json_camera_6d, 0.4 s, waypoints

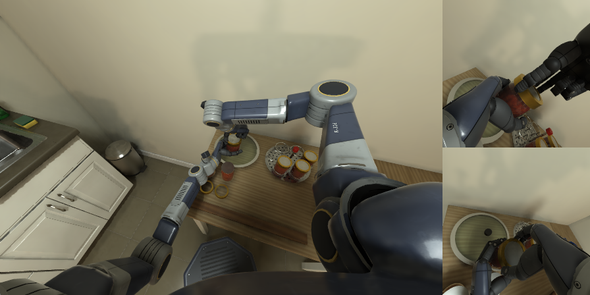R 60 -40 669, 0 61 79, 80 -47 37, 63, tips 22 5 125, 23 84 125, 5 83 125, -10 43 56, -22 42 51. L 79 -9 715, 97 -14 19, 23 77 -60, 56, tips 14 -13 124, 22 -85 125, 4 -82 125, -12 -84 122, -30 -92 108. Base. Camera 746, 0 -61 -79
{"right": {"position": [0.060, -0.040, 0.669], "rotation": [-0.601, -0.633, 0.489, 0.799, -0.474, 0.369], "gripper": 0.063, "thumb": [0.022, 0.005, 0.125], "index": [0.023, 0.084, 0.125], "middle": [0.005, 0.083, 0.125], "ring": [-0.010, 0.043, 0.056], "little": [-0.022, 0.042, 0.051]}, "left": {"position": [0.079, -0.009, 0.715], "rotation": [0.060, -0.624, -0.779, 0.228, 0.768, -0.598], "gripper": 0.056, "thumb": [0.014, -0.013, 0.124], "index": [0.022, -0.085, 0.125], "middle": [0.004, -0.082, 0.125], "ring": [-0.012, -0.084, 0.122], "little": [-0.030, -0.092, 0.108]}, "base": [0.000, 0.000, 0.000]}

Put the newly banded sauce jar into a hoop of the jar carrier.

{"right": {"position": [0.060, -0.041, 0.669], "rotation": [-0.597, -0.633, 0.493, 0.802, -0.474, 0.363], "gripper": 0.048, "thumb": [0.019, 0.043, 0.119], "index": [0.021, 0.068, 0.124], "middle": [0.006, 0.069, 0.122], "ring": [-0.010, 0.042, 0.056], "little": [-0.021, 0.041, 0.051]}, "left": {"position": [0.079, -0.008, 0.714], "rotation": [0.065, -0.624, -0.779, 0.233, 0.768, -0.596], "gripper": 0.096, "thumb": [0.015, 0.012, 0.123], "index": [0.021, -0.105, 0.124], "middle": [0.004, -0.106, 0.125], "ring": [-0.012, -0.107, 0.121], "little": [-0.027, -0.108, 0.100]}, "base": [0.000, 0.000, 0.000]}
